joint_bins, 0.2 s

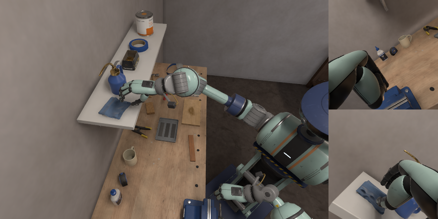R joints 121 56 -77 84 39 -94 50, 605 -504 608, 39 -37 -85, 62 -57 53, 30, tips 14 33 124, 21 78 125, 4 78 125, -12 78 122. L joints 89 27 -84 128 49 -68 63, 435 -71 257, 15 -16 -97, -68 69 -22, 0, tips 21 -44 80, 18 -46 124, 6 -43 75, -10 -40 66. Torso joints 491. Camera 784 -28 1144, -38 -52 -76, -81 59 0

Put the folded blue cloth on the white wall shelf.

131 129 133 148 134 105 135 79 128 128 128 128 128 128 128 128 128 128 128 128 128 128 128 128 128 128 128 0 128 128 128 128 128 128 128 128 128 128 128 128 128
